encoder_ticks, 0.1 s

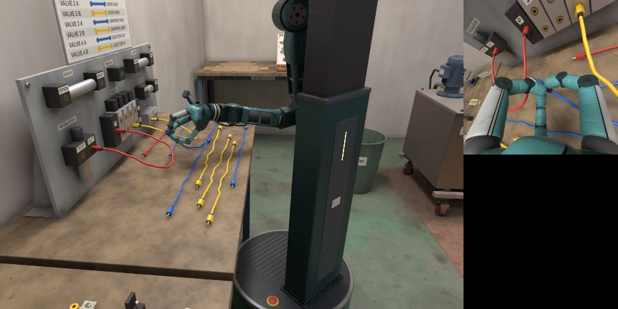R joints -63 -17 117 100 -20 65, 231 409 913, 32 85 -41, 20 -49 -85, 5, tips 0 1 130, 13 8 138, -14 8 138. Torso joints 636. Base. Camera -690 864 1290, 71 -56 -42, -62 -78 -2
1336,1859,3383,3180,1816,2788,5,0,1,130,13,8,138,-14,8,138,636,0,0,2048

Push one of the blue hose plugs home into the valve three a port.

1280,1866,3383,3162,1966,2775,0,0,-1,133,4,3,131,-5,3,131,636,0,0,2048
